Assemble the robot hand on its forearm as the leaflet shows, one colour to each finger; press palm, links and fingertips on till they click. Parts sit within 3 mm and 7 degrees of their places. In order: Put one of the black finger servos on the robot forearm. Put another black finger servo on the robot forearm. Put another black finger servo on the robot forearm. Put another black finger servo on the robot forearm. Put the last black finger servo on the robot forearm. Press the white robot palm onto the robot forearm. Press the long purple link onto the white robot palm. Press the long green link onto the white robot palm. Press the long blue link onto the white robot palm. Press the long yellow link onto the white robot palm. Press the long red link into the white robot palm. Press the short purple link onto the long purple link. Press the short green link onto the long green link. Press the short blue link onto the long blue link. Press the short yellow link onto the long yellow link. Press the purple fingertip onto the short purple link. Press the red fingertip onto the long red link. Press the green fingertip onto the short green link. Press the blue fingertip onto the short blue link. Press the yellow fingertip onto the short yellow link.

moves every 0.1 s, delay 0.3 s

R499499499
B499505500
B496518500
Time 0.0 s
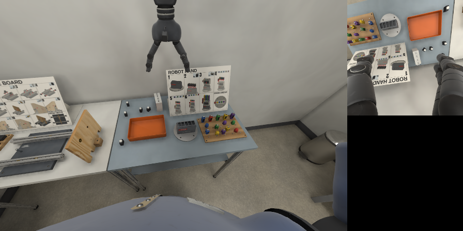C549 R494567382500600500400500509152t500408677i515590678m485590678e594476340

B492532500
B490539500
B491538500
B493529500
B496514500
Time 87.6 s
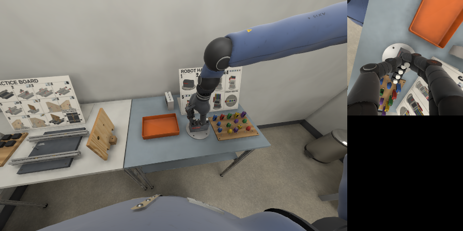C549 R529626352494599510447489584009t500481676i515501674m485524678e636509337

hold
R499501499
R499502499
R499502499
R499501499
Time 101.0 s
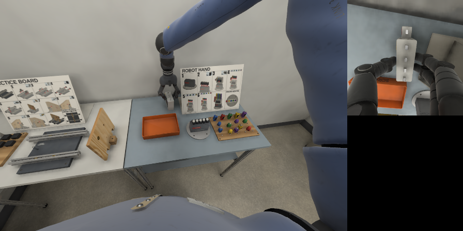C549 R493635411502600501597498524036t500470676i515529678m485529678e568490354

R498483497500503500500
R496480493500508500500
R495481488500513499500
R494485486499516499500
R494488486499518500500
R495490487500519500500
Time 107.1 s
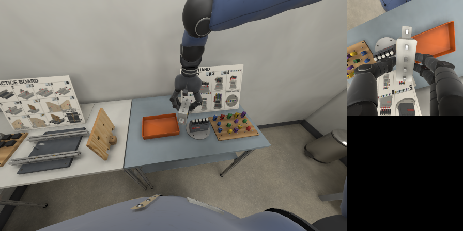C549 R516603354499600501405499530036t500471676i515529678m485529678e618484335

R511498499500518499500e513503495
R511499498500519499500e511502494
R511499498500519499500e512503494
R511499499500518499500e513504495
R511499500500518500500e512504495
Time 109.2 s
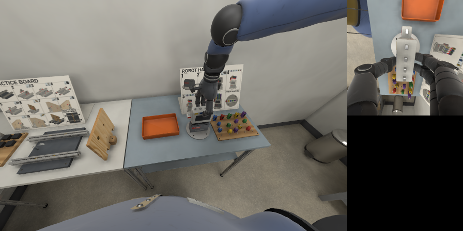C549 R538610355502600501484500599036t500471676i515529678m485529678e635489327

R500501500
R498502499
R498503499
R499502499
R500502499
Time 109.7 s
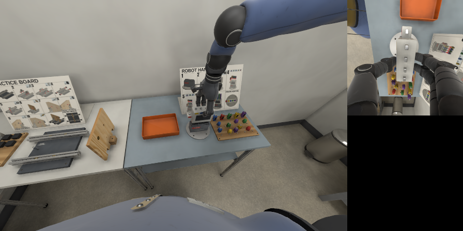C549 R539611356500600502485498599036t500471676i515529678m485529678e638490326

R500503499
R499503499
R498502499
R498502499e501501500
R499503499
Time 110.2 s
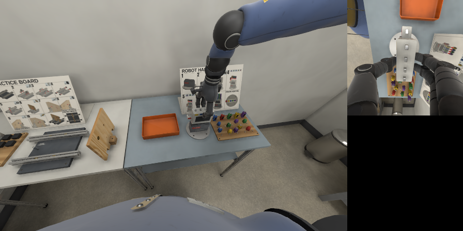C549 R539613356500600502485498599036t500471676i515529678m485529678e638492327

R499503499
R499503499
R499502499
R499502499
R499503499
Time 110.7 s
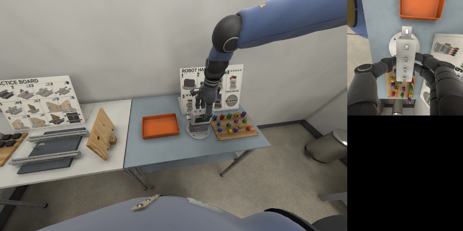C549 R539616356500600502485498599036t500471676i515529678m485529678e637493328

R499503499
R499502499
R499503499
R499505499
hold
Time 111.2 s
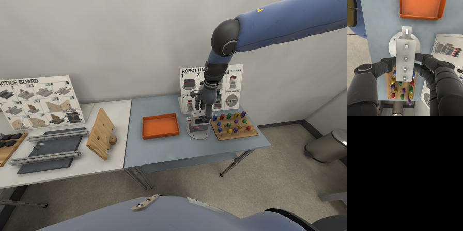C549 R539618356500600502485498599036t500471676i515529677m485529678e637494329

R499499500
hold
R499499499
hold
hold
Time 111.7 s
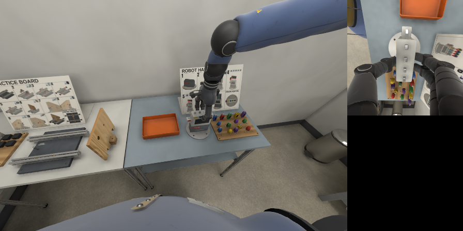C549 R539618356500600502485498599036t500470676i515529677m485529677e637494329

hold
Rt500515496i500488497m500488497
Rt500504499i500497499m500497499
Rt500499500i500501500m500501500
Rt500498500i500502500m500502500
Rt500497500i500503500m500503500
Rt500495500i500505500m500505500
Rt500491500i500508500m500508500
Rt500493500
hold
Rm500502500
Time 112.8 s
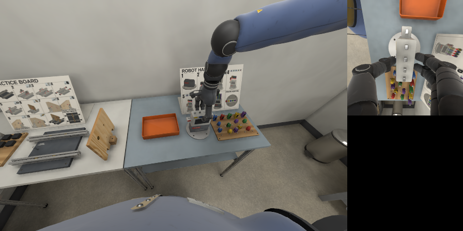C549 R539618356500600502485498599046t500465676i515534678m485534678e637494329

hold
R499498499
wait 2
R499490500
R500482500
R503478500501495500500
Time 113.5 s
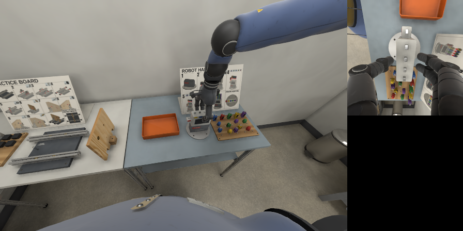C549 R539618355500600502485498599057t500459676i515539678m485539678e637494329

R507478501501489499500t500504500i500496500m500496500
R511484503501485499500t500511500i500489500m500488500e509491486
R512490504501483499500t500511500i500488500
R513494504502482499500t500511500i500489500m500488500
R513496504502482499500t500502500i500499500m500499500
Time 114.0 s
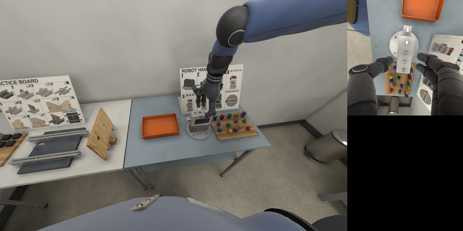C549 R542609356500600504474496597054t500461676i515537678m485538678e641489322

R513498503502482499500t500505499i500497499m500496499
R514499503502482499500t500500501i500500501m500499500
R515499504502482499500t500504499i500497499m500496499e516504487
R516500505503483500500t500502501i500498501m500498501e517505485
R517500505503482500500t500502500i500498500m500499500
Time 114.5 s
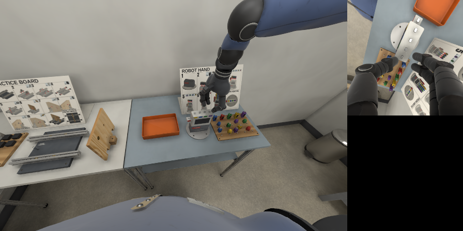C549 R549607359499600506443494582031t500473676i515527677m485526678e648490316

R519501505502482500500t500505498i500496499m500497499
R519502506502482500500t500501500i500499500m500499500
R519502506502482500500t500504499i500497499m500497499
R520502506502482500500t500499501i500500501m500501501e519511482
R521503506503483500500t500498501e519511481
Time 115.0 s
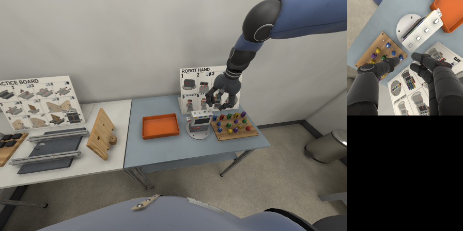C549 R560608362496599510418491557023t500477675i515523677m485523677e658494308

R521503506503483500500e520514482
R521504506502482500500e519515483
R521505506502482501500e518515482
R521504507502482501500
R522504507502482501500
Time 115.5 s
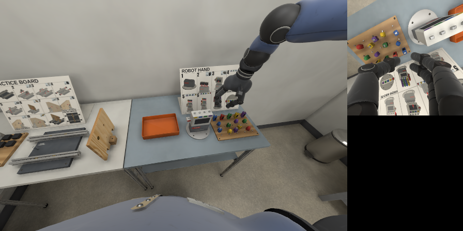C549 R570610366492599511405489529024t500476676i515523678m485523678e666499301

R522505506502482501500
R521505506502482501500
R521505507502482501500e511510486
R521505507501482501500
R520505506501482501500
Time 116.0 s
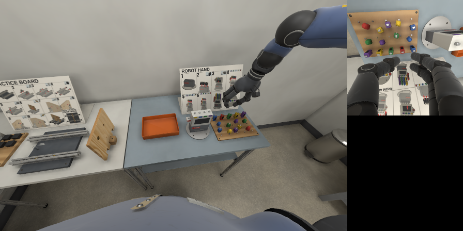C549 R582613370486598510401487493025t500476677i515523678m485523678e674506291

R520506506502482501500
R519505506501482501500
R519505506501482502500
R518505506501482502500
R517506506501482501500e504515502
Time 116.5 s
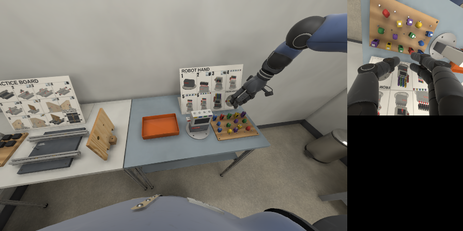C549 R595617374479598506412484456025t500476677i515523678m485523678e679512285

R516505506501482501500
R515505505500483501500
R514505504500483501500
R513505504500482501500
R513505505500482502500
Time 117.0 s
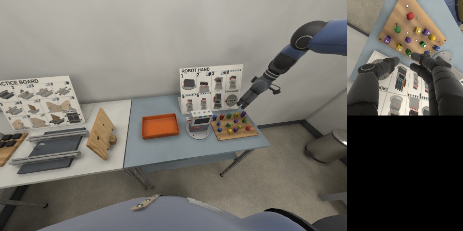C549 R605621378475597499433482428025t500476677i515523678m485523678e680517286

R512506505500482502500e493496512
R512508504500483501500
R509507503500487500500
R506507501500491500500
R503504500
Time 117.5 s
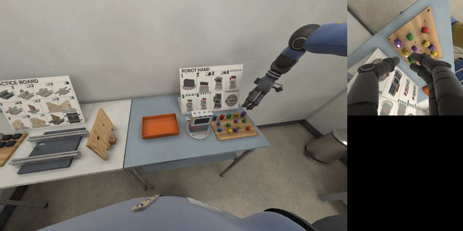C549 R613625380473596490459479411025t500476677i515523678m485523678e678516290

hold
hold
hold
hold
R499503499
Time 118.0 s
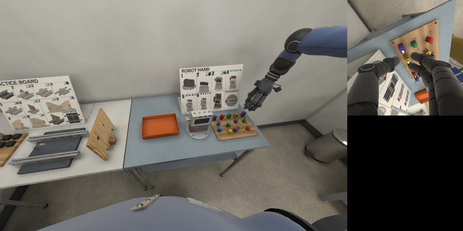C549 R616628381474596486472479406025t500476677i515523678m485523678e676515294

R498509499
R498514499
R498516499
R498516499500501500500
R499515499
R499512499500500500500
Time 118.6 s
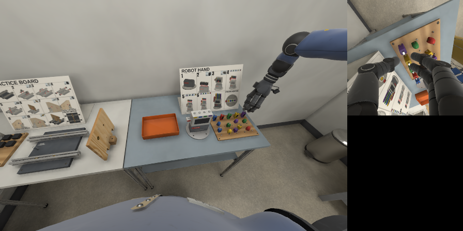C549 R616632381474596486472479406025t500476677i515523678m485523678e676517295

R499508499
R499505499e502512502
R499503499e503514501
Re502510501
hold
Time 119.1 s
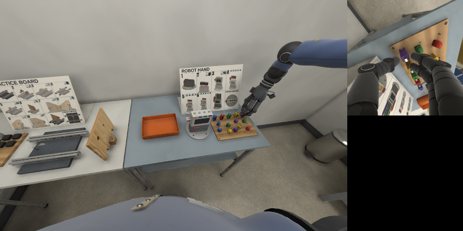C549 R616640381474596486472478407025t500476677i515523678m485523678e676521297

hold
R499499499t500504500i500495500m500496500
Rt500505500m500495500
Rt500505500i500494500m500495500
Rt500505500i500494500m500495500
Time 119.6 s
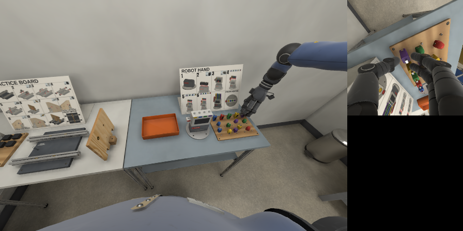C549 R616642381474596486472478407025t500476677i515523678m485523678e677525297

Rt500505500i500498500m500495500
Rt500500499i500500499m500495500
Rt500499499m500495500
Rm500495500
Rm500495500
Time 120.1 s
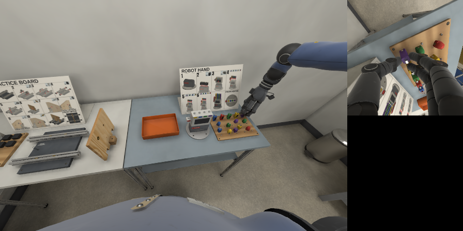C549 R616642381474596486472478407013t500482677i515518679m485516678e677525296

Rm500495500
Rt500502499i500498499m500499499
Rt500506498i500495499m500497498
Rt500509497i500493498m500496497
R499497499i500493498m500496498
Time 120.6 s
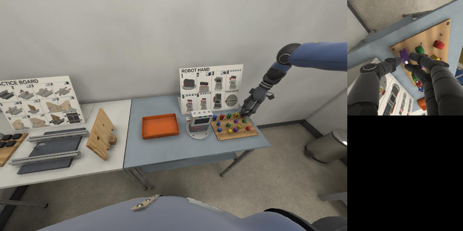C549 R616642381474596486472478407011t500480676i515519678m485509678e677525296

R499490499i500492497
R498481499i500491497m500498500
R493470498
R486462496t500507498m500499500e497484497
R474461492e495482499
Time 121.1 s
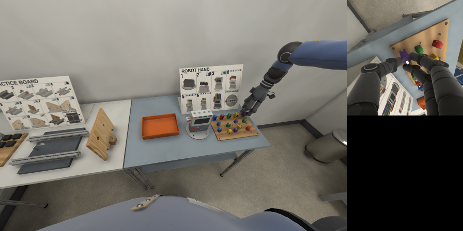C549 R615638381474596486472479407006t500483675i515518678m485504675e678523295

R464464489
R459468487
R457472486500500500500i500490497m500498500
R455476485e493489506
R454477485e491488508
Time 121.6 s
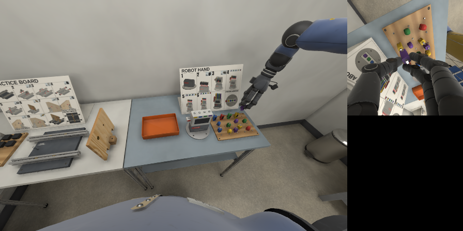C549 R603620378475596487471479406005t500483676i515518678m485504676e676516294

R454478485e491491510
R453480484t500508497i500489496m500499499e490491511
R452482483e489491512
R452484483e488492513
R453486483e488493514
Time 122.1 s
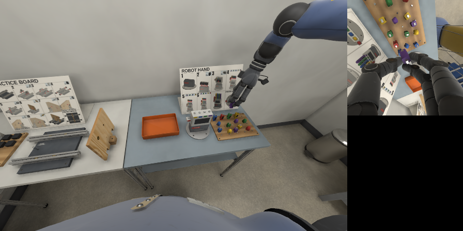C549 R576607369475596487471480406005t500483676i515518678m485503676e670508299

R454488483500500501500e487494515
R463493486e489496513
R472497489
R482501493
R491504496
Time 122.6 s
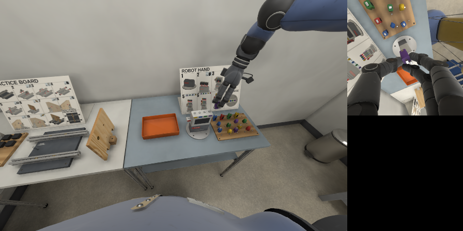C549 R554601361475596487471480406004t500483676i515518678m485503675e664503306

R496503498
R498500499
hold
hold
R498499500499500499500
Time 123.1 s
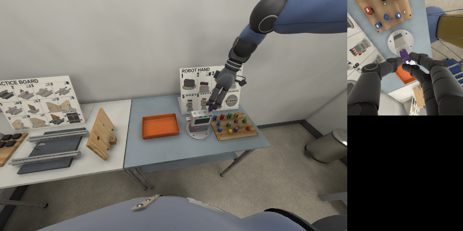C549 R548602358475596487471480406004t500483676i515518678m485503675e660503310

R498500500497499498500
R497500501497499498500
R498501500
R499502498
R500503498
R499503499
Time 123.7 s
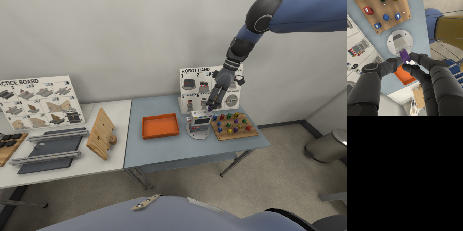C549 R547603359476596484472477407004t500483676i515518678m485503675e658502313

R498503499
R498503499
R499504499
R499504499
R499503500
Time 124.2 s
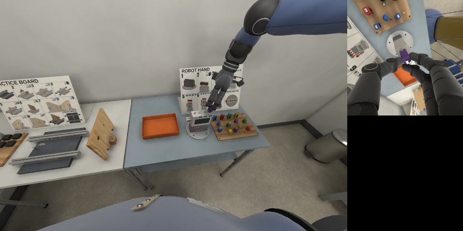C549 R547605359477596484472477407004t500484676i515518678m485503675e658503314

R499503500
hold
R498502499t500505498i500488496
hold
hold
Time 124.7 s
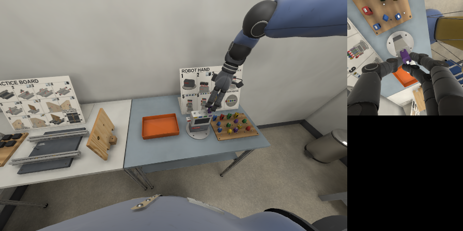C549 R547606359477596484472477407003t500485675i515519678m485503675e658504314

R498500499t500503500i500494499
R498498499t500501500i500500501
R498498499t500499500i500501500m500502500
Rt500497499i500503499m500503500
Rt500496499i500503499m500505500
R499498499t500493500i500506499m500512501
Rt500494501i500505500m500516502
